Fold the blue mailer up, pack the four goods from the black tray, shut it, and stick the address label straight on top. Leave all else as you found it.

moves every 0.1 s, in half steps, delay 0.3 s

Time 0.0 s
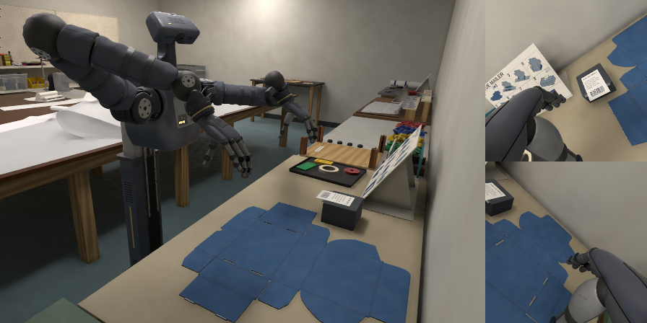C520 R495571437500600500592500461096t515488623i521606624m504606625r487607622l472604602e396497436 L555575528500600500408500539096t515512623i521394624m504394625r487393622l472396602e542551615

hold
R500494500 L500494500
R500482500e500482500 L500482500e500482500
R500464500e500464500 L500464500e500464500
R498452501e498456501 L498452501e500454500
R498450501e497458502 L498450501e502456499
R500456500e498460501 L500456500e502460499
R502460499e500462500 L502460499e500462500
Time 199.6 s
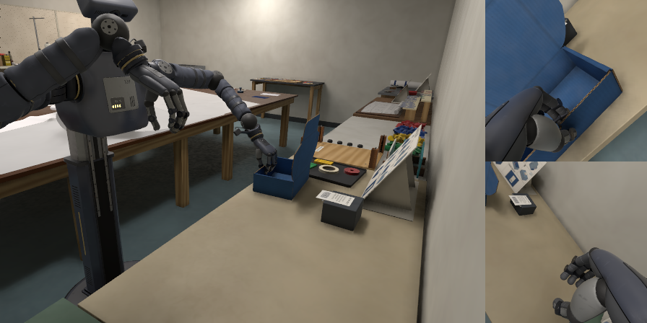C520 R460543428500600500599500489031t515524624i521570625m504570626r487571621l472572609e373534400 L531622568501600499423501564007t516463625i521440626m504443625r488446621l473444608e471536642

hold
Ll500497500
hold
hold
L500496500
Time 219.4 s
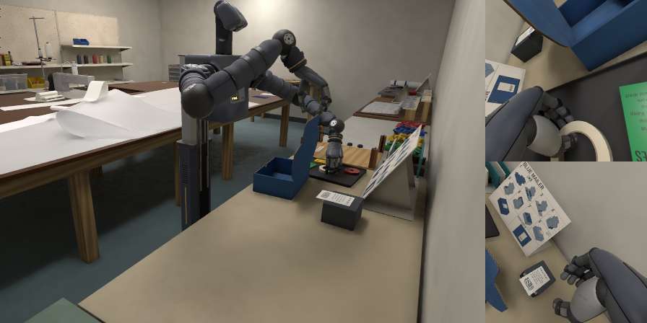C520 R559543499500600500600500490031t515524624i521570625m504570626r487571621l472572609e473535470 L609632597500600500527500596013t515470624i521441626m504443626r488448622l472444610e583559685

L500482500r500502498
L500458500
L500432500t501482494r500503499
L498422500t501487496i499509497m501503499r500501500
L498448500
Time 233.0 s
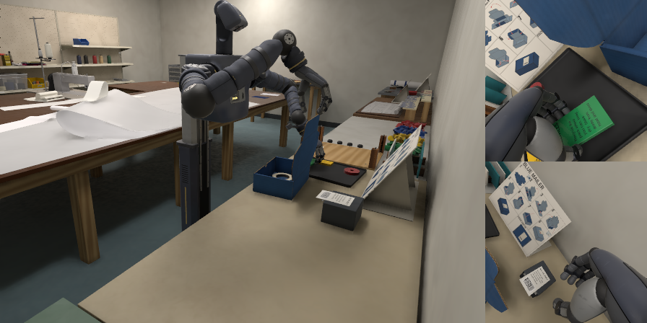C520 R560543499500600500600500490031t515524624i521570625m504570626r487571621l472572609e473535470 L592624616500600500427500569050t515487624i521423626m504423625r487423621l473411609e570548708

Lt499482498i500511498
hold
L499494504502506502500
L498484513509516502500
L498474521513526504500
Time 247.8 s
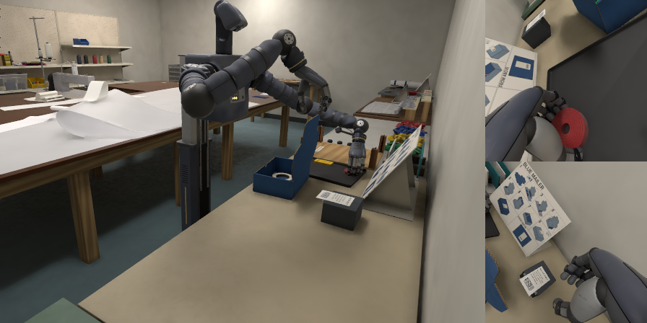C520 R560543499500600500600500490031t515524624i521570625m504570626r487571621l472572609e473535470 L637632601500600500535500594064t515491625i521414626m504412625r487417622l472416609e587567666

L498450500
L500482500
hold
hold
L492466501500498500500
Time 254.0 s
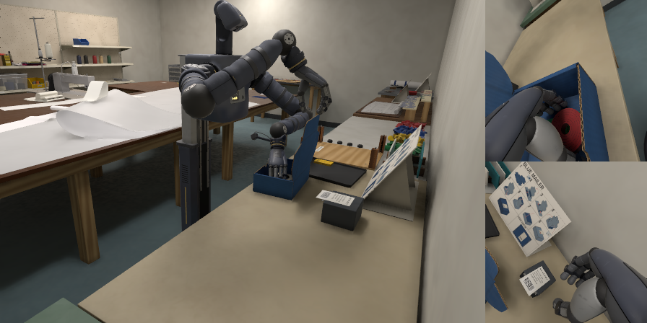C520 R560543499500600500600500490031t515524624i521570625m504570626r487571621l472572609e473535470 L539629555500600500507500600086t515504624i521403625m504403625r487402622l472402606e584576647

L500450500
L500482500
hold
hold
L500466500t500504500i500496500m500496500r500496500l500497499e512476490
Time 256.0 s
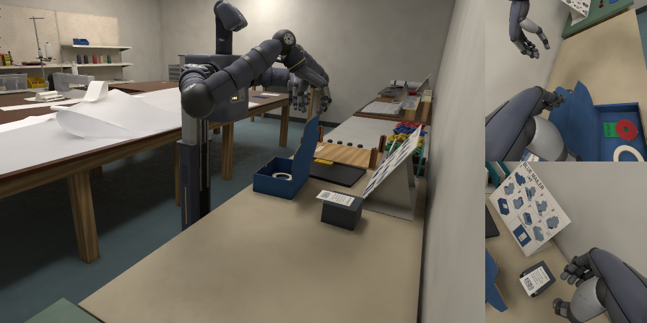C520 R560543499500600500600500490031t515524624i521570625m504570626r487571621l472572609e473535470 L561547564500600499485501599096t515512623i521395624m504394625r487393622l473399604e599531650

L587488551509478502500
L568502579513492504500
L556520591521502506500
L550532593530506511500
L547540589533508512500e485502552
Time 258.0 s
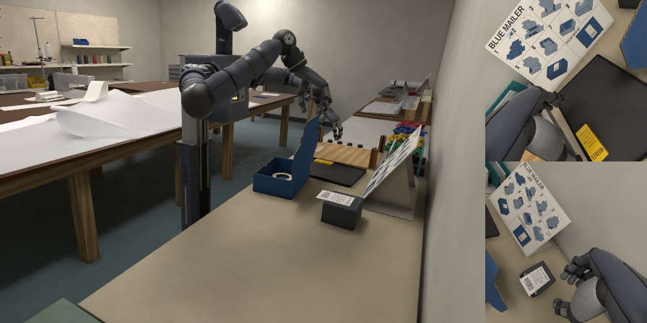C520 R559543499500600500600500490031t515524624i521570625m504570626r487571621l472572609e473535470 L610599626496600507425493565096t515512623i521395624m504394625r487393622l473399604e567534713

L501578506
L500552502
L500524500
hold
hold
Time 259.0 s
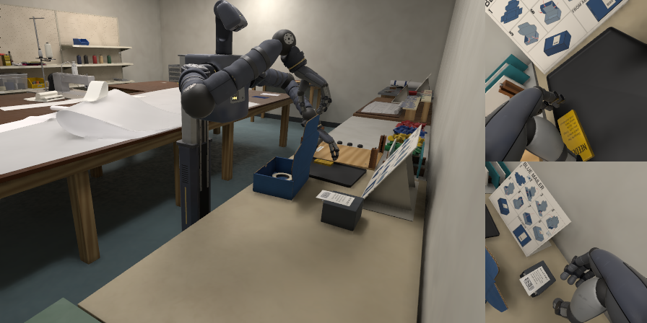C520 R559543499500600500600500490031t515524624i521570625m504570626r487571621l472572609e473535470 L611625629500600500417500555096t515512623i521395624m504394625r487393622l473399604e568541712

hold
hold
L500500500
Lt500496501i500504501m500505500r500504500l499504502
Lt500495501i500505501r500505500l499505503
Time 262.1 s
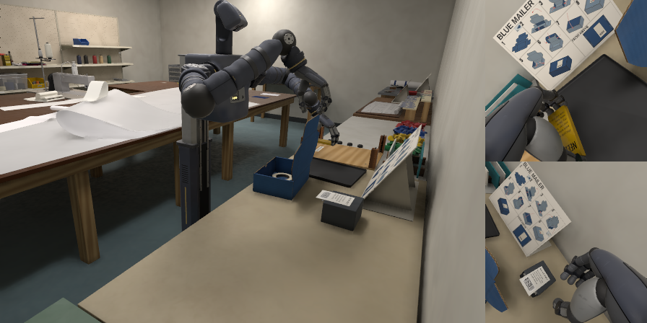C520 R559543499500600500600500490031t515524624i521570625m504570626r487571621l472572609e473534470 L606598621501600500424500565084t515503624i521404625m504403625r488403622l472407608e567533714

L473412444500524500500
L473414442498524500500e547504455
L477414439496524501500e550500450
L480414439496524499500e552496440
L482416434493526497500
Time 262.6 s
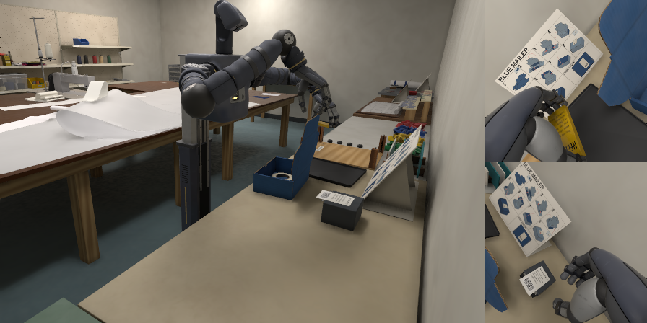C520 R560543499500600500600500490031t515524624i521570625m504570626r487571621l472572609e473534470 L599575609500600500438500578084t515503624i521404625m504403625r488403622l472407608e573535708

L483420432491528496500
L480430426491530496500
L473442422491534496500
L458462424496536499500
L441482432502536500500
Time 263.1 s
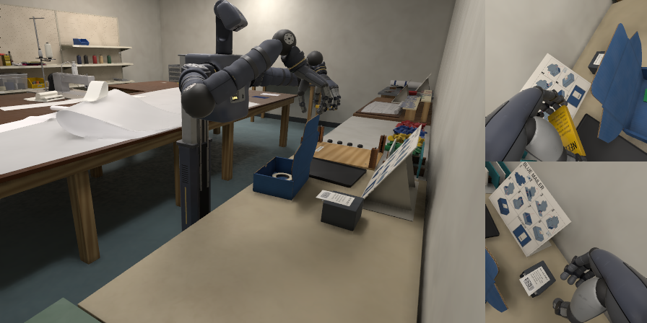C520 R560543499500600500600500490031t515524624i521570625m504570626r487571621l472572609e473534470 L593553591502600495458505591084t515503624i521404625m504403625r488403622l472407608e587534691

L424492443508534501500e527486418
L412494451510534500500e523482416
L403496459510536500500e517482417
L404504463508536501500
L412530465504534501500t498481501
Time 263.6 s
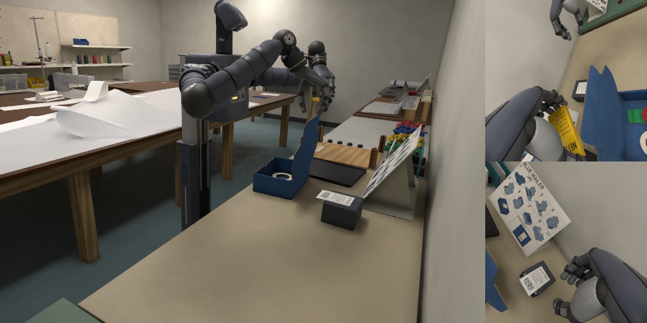C520 R560543499500600500600500490031t515524624i521570625m504570626r487571621l472572609e473534470 L580544573501600494490506599084t515503624i521404625m504403625r488403622l472407608e596532669

L424560471502530502500
L437580477500526502500
L450592481498522500500
L459598485498518500500
L463600488498516500500t501481501r500504501
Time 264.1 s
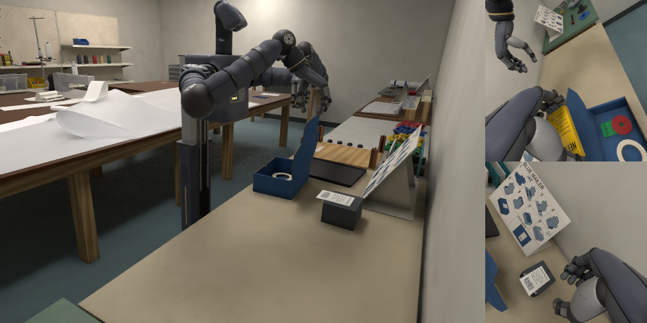C520 R559543499500600500600500490031t515524624i521570625m504570626r487571621l472572609e473535470 L554552562500600501524499597084t514503624i521404625m504403625r488403621l472407608e599536648

L468602490500514500500
L472604491500512500500
L476604492500510500500
L481604495498508500500r500502500
L485606497498506500500e478552514
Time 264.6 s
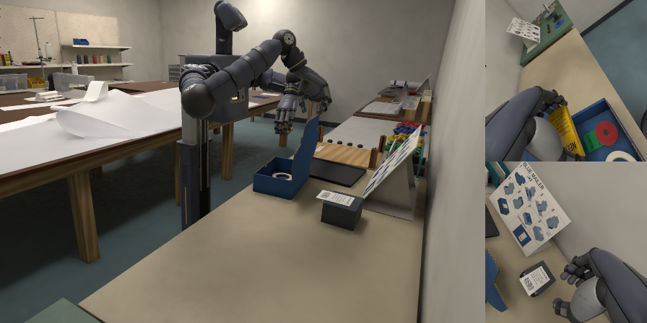C520 R560543499500600500600500490031t515524624i521570625m504570626r487571621l472572609e473535470 L543579559500600501539499592084t515503624i521404625m504403625r487403622l472407608e595553645

L489608498500504500500
L496604499
L498600500
L500586502
L500568502
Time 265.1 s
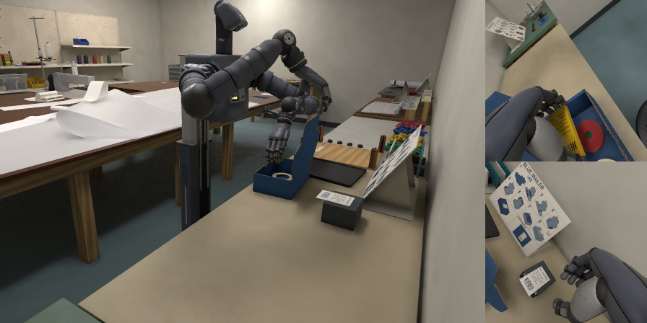C520 R560543499500600500600500491031t515524624i521570625m504570626r487571621l472572609e473535470 L539608557500600501544500590084t515503624i521404625m504403625r487403622l472407608e589567648

L500544500
L500524500
L500510500
hold
hold
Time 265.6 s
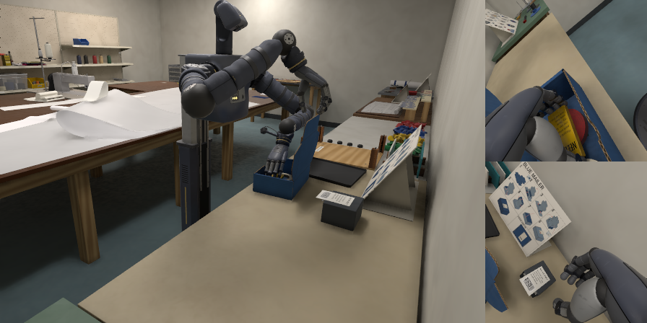C520 R560543499500600500600500490031t515524624i521570625m504570626r487571621l472572609e473535470 L539626558500600500544500590084t515503624i521404625m504403625r487403622l472407608e585574650

Lt500491501i500505501m500503500r500502500
Lt500501500i500501500m500501500r500501500
Lt500501500i500498500m500498500r500498500l500499499
Lt500502500i500497500m500497500r500497500l500497499
Lt500502500i500496500m500496500r500496500l500496498
Lt500506499i500495500m500493500r500493500l500491496
Lt500506499i500494499m500493500r500493500l500491496
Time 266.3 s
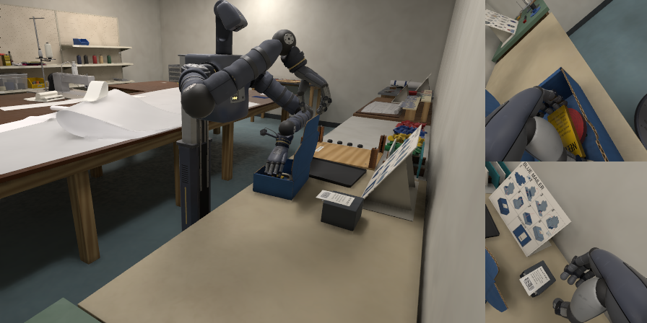C520 R559543499500600500600500490031t515524624i521570625m504570626r487571621l472572609e473535470 L539627557500600500544500590089t515505624i521402625m504402625r487402622l472407608e585574650

hold
hold
hold
hold
hold
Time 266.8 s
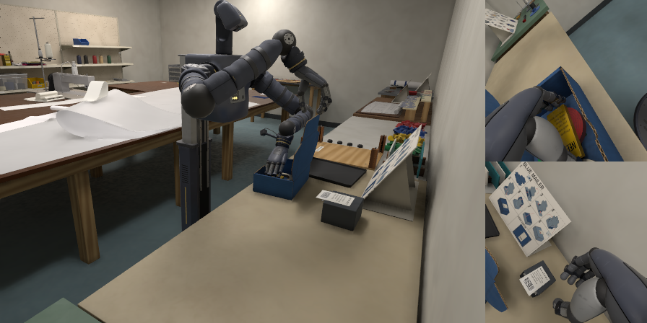C520 R560543499500600500600500490031t515524624i521570625m504570626r487571621l472572609e473535470 L539627558500600500544500590096t515512623i521394624m504393625r487393622l473397603e585574650

L500482500m500500501
L500448500
L502424500
L500416500
L500436500
L498470500
hold
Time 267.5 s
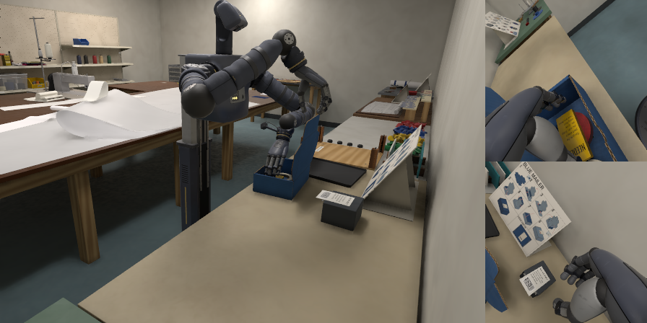C520 R560543499500600500600500490031t515524624i521570625m504570626r487571621l472572609e473535470 L539615557500600500544500590096t515512623i521394624m504393626r487393622l473397603e588569649

L500500500
hold
B496500501
B485500504
B469500508
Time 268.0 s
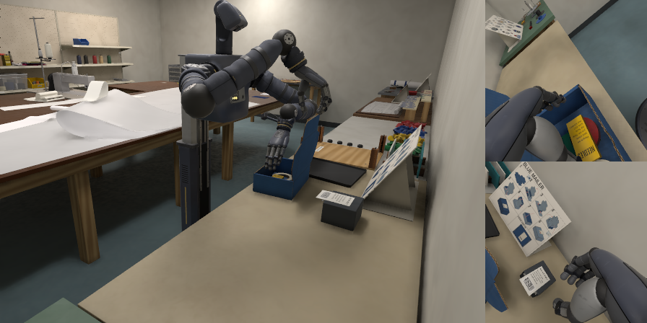C520 R560543499500600500600500490031t515524624i521570625m504570626r487571621l472572609e473535470 L539609557500600500544500590096t515512623i521394624m504393626r487393622l473397603e589567648

B456500512
B448499515
B445499517
B448499515
B458499511
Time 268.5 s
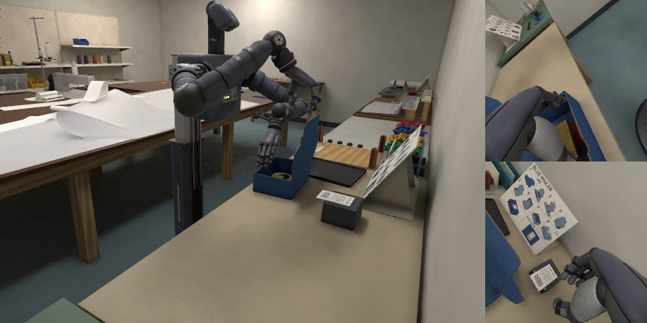C520 R550543508500600500600500493031t515524624i521570625m504570626r487571621l472572609e466535476 L528609566500600500542500591096t515512623i521394624m504393626r487393622l473397603e578567656

B472500507
hold
L506502497
hold
hold
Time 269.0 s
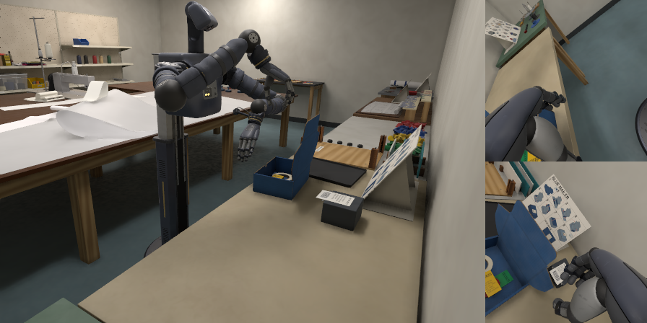C520 R534542523500600500600500497031t515524624i521570625m504570626r487571621l472572609e451535487 L509609580500600500538500593096t515512623i521394624m504393626r487393622l473397603e555567673

hold
hold
hold
hold
hold
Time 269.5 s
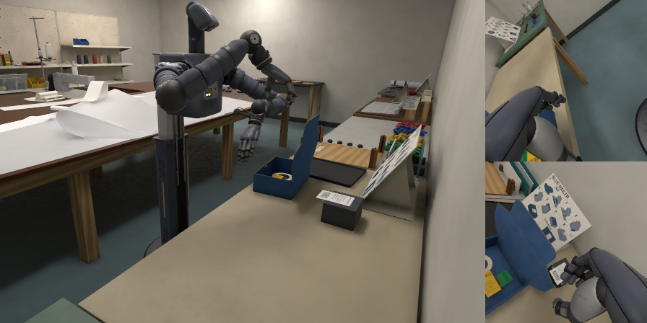C520 R535543523500600500600500497031t515524624i521570625m504570626r487571621l472572609e451535488 L510609579500600500538500592096t515512623i521394624m504393626r487393622l473397603e555567673

R500510500e500510500 L500510500e500510500
R498522502e500524500 L498524500e500524500
R498532500e500532500 L498532500e500532500
R500528500e500528500 L500526500e500528500
hold
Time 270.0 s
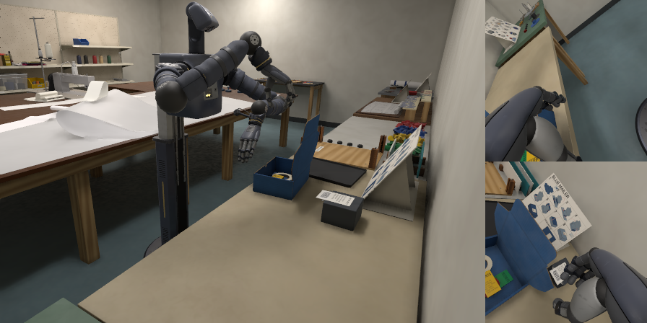C520 R535545523500600500600500497031t515524624i521570625m504570626r487571621l472572609e451537488 L510612579500600500538500592096t515512623i521394624m504393626r487393622l473397603e554570673

hold
hold
hold
hold
E498500
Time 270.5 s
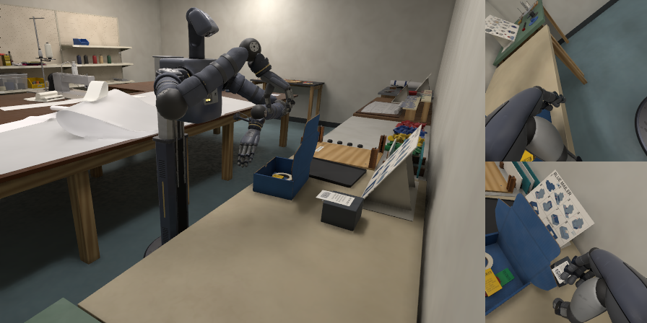C520 R535548523500600500600500497031t515524624i521570625m504570626r487571621l472572609e451540488 L510615579500600500538500592096t515512623i521394624m504393626r487393622l473397603e555573673

E481494
R500500500 E453484
L500500500 E426474
E416470
E428474
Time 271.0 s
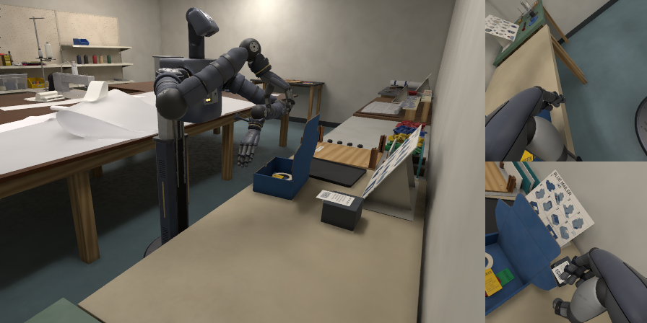C520 R535549523500600500600500497031t515524624i521570625m504570626r487571621l472572609e451540488 L510615579500600500538500592096t515512623i521394624m504393626r487393622l473397603e554573673

hold
hold
hold
hold
hold
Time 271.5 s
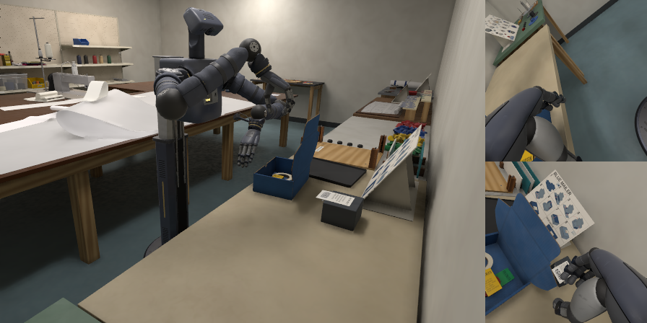C520 R535549523500600500600500497031t515524624i521570625m504570626r487571621l472572609e451540488 L510615579500600500538500592096t515512623i521394624m504393626r487393622l473397603e554573673

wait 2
L513486499507490500500t500489501i500507501m500507499r500507500l500506503
L530470496513480502500t500483501i500512501m500512499r500512500l500510505
L540462493517474502500t500485501i500511500m500511500r500512500l500511505
L544462493519472501500t500487500i500507498m500513500r500512500l500511503
L546466492521472500500t500487500i500508499m500512500r500512500l500512501
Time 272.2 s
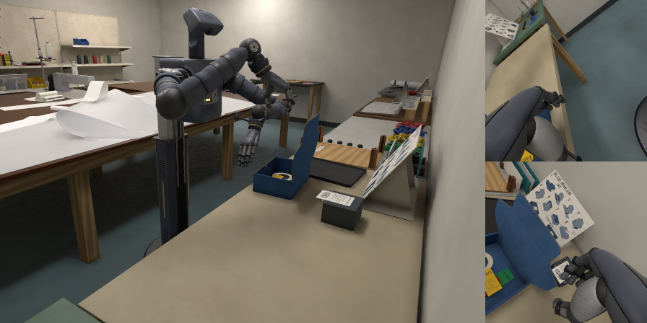C520 R535549523500600500600500497031t515524624i521570625m504570626r487571621l472572609e451540488 L512613579499600504533497594092t515506624i521400626m504398625r487398622l473402605e556571672

L547472494522470501500t500494500i500513500m500512500r500512500l500504500
L547480494522470501500t500496500i500512500m500510500r500506500l500503499
L547488494519470501500t500497500i500505500m500505500r500505500l500502500
L545496495519470501500i500501500m500501500r500504500
L546502496522470501500t501482497i500509499m500504499r500503500
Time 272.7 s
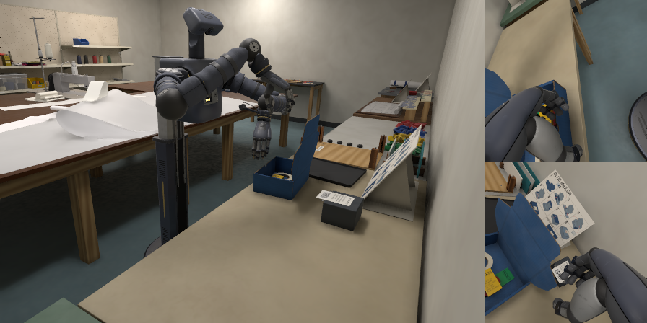C520 R535549523500600500600500497031t515524624i521570625m504570626r487571621l472572609e451540488 L525604578495598521508479598055t515487624i521418625m504417625r487417622l473417609e559564664

L545506497521470500500t500496500i500503500m500502500
L540510498521470500500t500503500i500499500
L540516498521470500500
L542518497519472501500
L550526494519472501500
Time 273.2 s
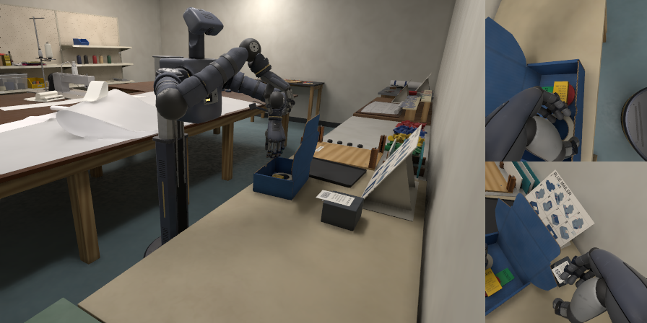C520 R535549523500600500600500497031t515524624i521570625m504570626r487571621l472572609e451540488 L536604577486592537481461590038t515477624i521426625m504423625r487422622l473420609e560560658

L552536491519474501500
L548552487512484500500
L538562485
L530556488e493514488
L522546490499500498500
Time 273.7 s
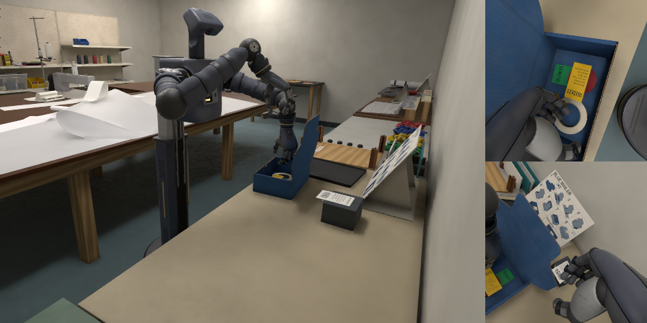C520 R535549523500600500600500497031t515524624i521570625m504570626r487571621l472572609e451540488 L549611576474584547460446574046t515483624i521423625m504423625r487422622l473420609e558561651

L512536493
L505530497
L502522499
L501516502
L499512503m500498501
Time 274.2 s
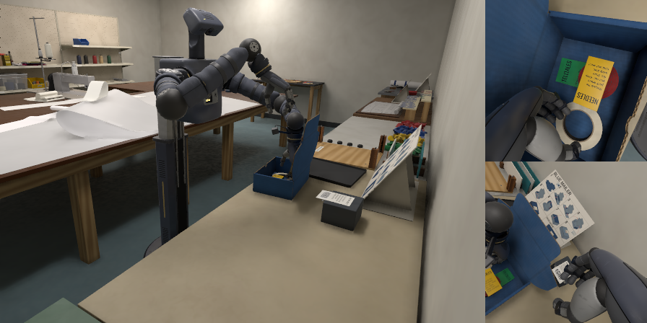C520 R535549523500600500600500497031t515524624i521570625m504570626r487571621l472572609e451541488 L555624573473584548460445573046t515483624i521423625m504423625r487422622l473420609e556564648

Li500496501
Li500495501m500495501
L499510505i500494501
R501504495502500499500t500495501i500505500m500504500r500504500l500505500 Li500493502m500494502
R504518470510504497500t500492501i500508500m500507500r500508500l500508500 Li500492502m500493502
R506538441519510496500t500493500 Li500491502m500493502
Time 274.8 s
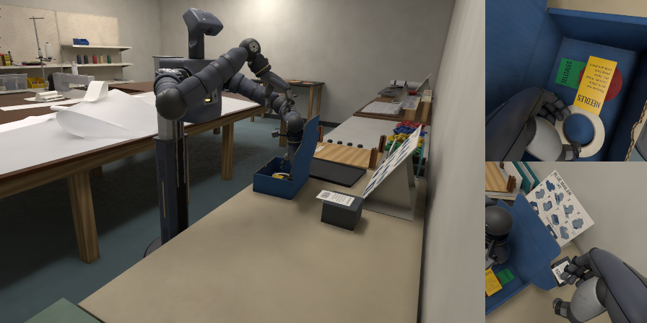C520 R535549523500600500600500497031t515524624i521570625m504570626r487571621l472572609e451541488 L555626572474585547459447574043t515483624i521426624m504426624r487422622l473420609e556565648

R509554423527514494500 Li500491501m500493501
R513562419531516494500 Li500490501
R520566426533516493500 Lm499493501
R527568438533516493500 Li500489500m499493501
R532568452532516491500 Li501488500m499492501
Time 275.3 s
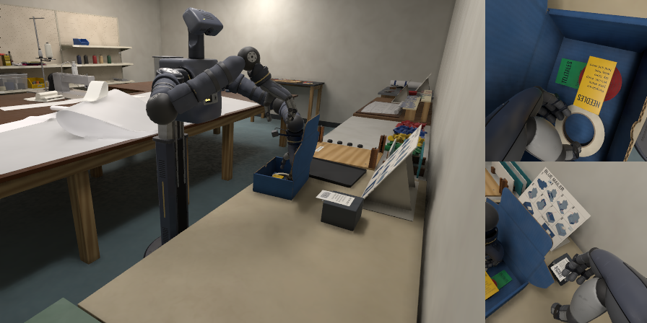C520 R536556513503599512600498491046t515517624i521578625m504577626r487578621l472580609e442545487 L555626572474585546459447574044t515483624i521426626m504424625r487422622l473420609e556565648

R539566464532516491500 Li501488500
R544566477533518493500 Li501488500
R550564487533518493500 Li501487500
R553562495532516491500
R555562499532516491500e528538516 Li501487501
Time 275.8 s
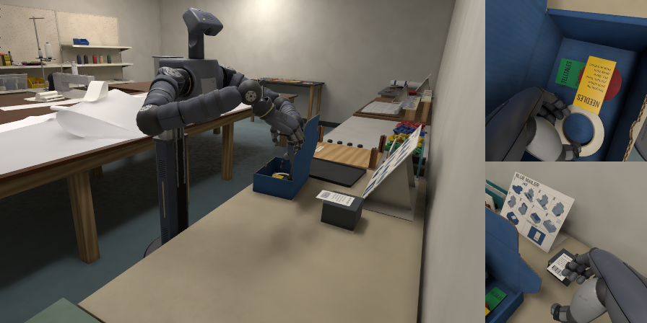C520 R544575498516589543596496474046t515516624i521578625m504577626r487579621l472580609e437557488 L555626572474585546459447574045t515483624i521425625m504423625r487422622l473420609e556565648

R555564508530516492500 Li501487501m500492502
R555564519527514494500
R544554537519510496500 Li501486501
R526540550508506498500
R496524549502502499500
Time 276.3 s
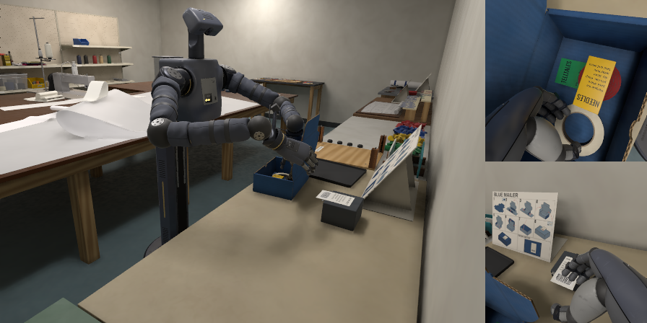C520 R557589499528573562592498460046t515516624i521578625m504577626r487579621l472580609e443566492 L555626572474585546459447574046t515483624i521424625m504422625r487422622l473420609e556565648

R469508538 Li501485500
R453502531
R452502532
R459504542 Lm499493502
R472506548t500498500 Li501485500
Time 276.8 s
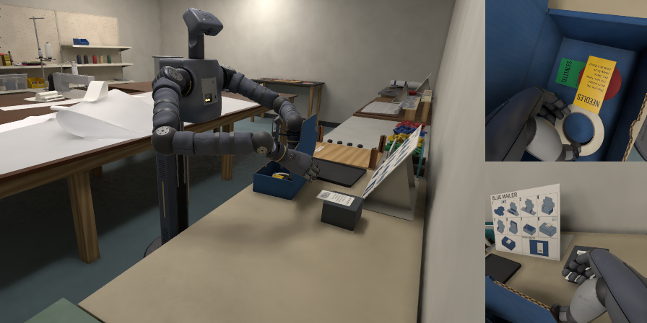C520 R558597511533567566590500456046t515516624i521578625m504577626r487579621l472580609e439571494 L555625573474585546459447574046t515483624i521424625m504422625r487422622l473420609e556565648

R492504555t501496501 Li501484500l499500500
R511500556t501495501
R523498549t502494501
R526498533e528506505
R519498517t504496501
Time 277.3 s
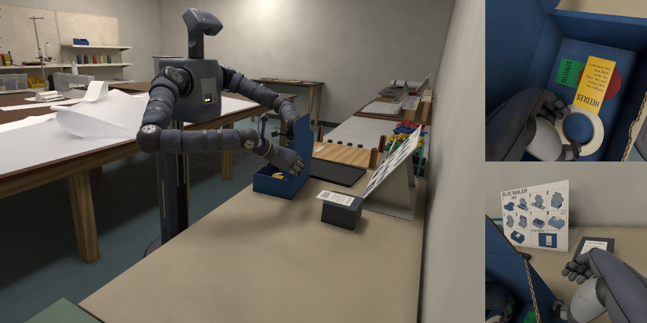C520 R551598521533567566590499456043t513519624i521578625m504577626r487579621l472580609e433571494 L555625573475585546459447574046t515483624i521423625m504422625r487422622l473420609e556565649

R511500503t504498500 Li501484500
Rt505499500
hold
Rt504500500
Rt504501500 Li501483500
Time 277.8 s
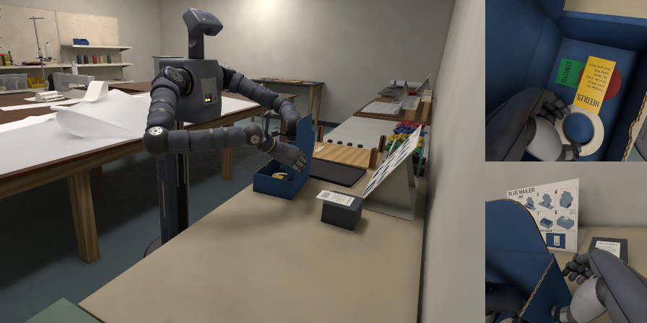C520 R554597529533567567590500456049t513514625i521578625m504577626r487579621l472580609e437572494 L555625572475585546459447574046t515483624i521423625m504422626r487422622l472420609e556565648

Lm500493501
Rt503501500
hold
R505502501t501505500i500495500m500494500r500495500l500494500
R511502503t500505500
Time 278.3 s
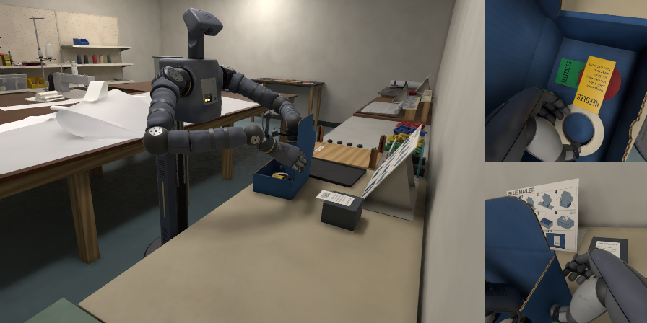C520 R554597529533567567590500456048t516515624i521578625m504577626r487579621l472580609e438572494 L555625573474585546459447574046t515483624i521423625m504422626r487422622l472420609e556565648

R517502506t499505500i500495500m500494500l500494500 Lm500494501
R521504509t500505500i500495500m500494500r500496500l500495500 Li500483500
R524504509i500495500m500494500r500496500l500495500
R524504509t500499500i500495500m500494500r500496500l500495500
R522506510i500495500m500494500r500496500l500495500
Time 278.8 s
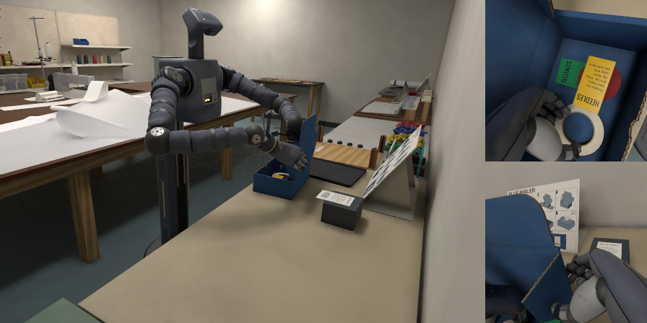C520 R556597530533567567590500456038t515518624i521572625m504571626r487574621l472573609e440573495 L555625573474585546459447574047t515483624i521423625m504422626r487422622l472420609e556565648

R517506513i500495500m500494500r500496500l500495500
R512504514i500495500m500494499r500496500l500495500 Lm500495501
R509502508i500494500m500494499r500496500l500495500 Li500482500
R507502505i500494500m500494500r500496500l500495500
Ri500494500m501500500r500496500l500495500
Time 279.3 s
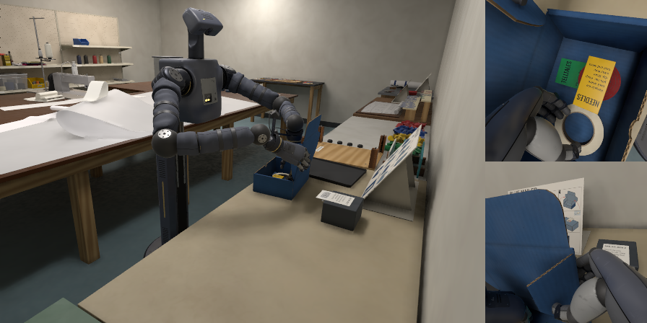C520 R561597532533567567590500456031t514517624i521565626m504562626r487568621l472566609e444574497 L555625573474585546459447574047t515483624i521423625m504422625r487422622l472420609e556565648

Ri500494500r500496500l500495500
Rt502506499i500498499m500498499r500494500l500494500 Li501482500
Rt503523496i499491496m500493498r500489500l500495500 Lm500496501
Rt505537489i499484492m500489496
Rt505541484i499479489m501488494
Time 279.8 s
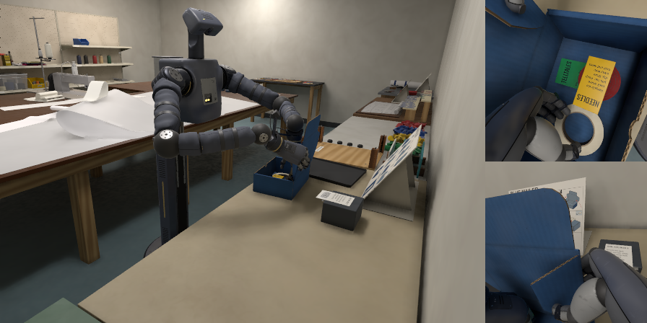C520 R561597534533567567590500456026t513516624i521557626m504558625r487561621l472557609e445575497 L555625573474585546459447574047t515483624i521423626m504422626r487422622l472420609e556565648

Rt503525489m501490495
Rt502520493i499482493m501488496r501495498l500496500
Rt501517494i499484494m500489496 Lm500496500
Rt501519493 Li501481499
R503502498t501525490i498484492m500490494 Lm500497500
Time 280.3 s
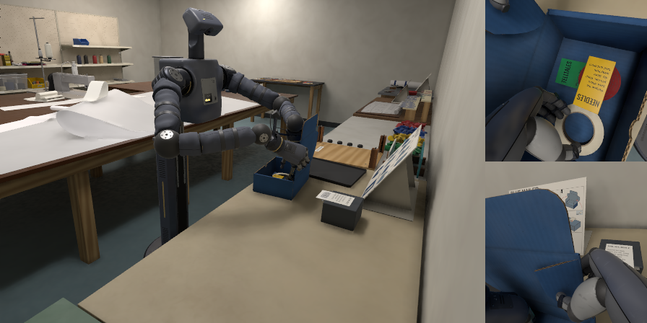C520 R562597534533567567590500456002t515534622i520552623m505552624r487552622l472553609e445575497 L555625573474585546459447574047t515483624i521423626m504422626r487422622l472420609e556565648

Rt501522491i497487493m501492495
Rt500521492i497488494 Li500481499
Rt501524491i499485493m499491495
Rt502528488i501483491m500490494r501496498 Lm500498501
R502502496t502527489i498484491
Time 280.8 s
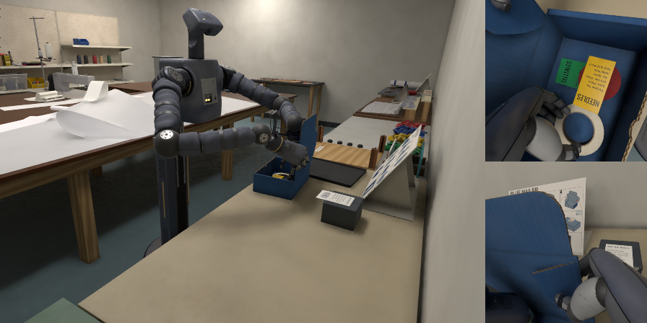C520 R562597534533567567590500456002t515532623i519549624m506549624r488550621l472549609e445575497 L555625573474585546459447574047t515483624i521423625m504421625r487422622l472420609e556565648

Rt500513496i499493497m500496498r500499499 L499504503
Rt499500500i500501500m498500500r500501500 L500488504
R497502495t499498500i500502500m498502500r500502500l500502500 L492464507m500500501
R492502491t499497500i500503500m500503500r500503500l500504500 L479442512i500491500m500502500
R484500488t500497500i500504500m500504500r500505500l499505500 L471428521i500509501m500503499
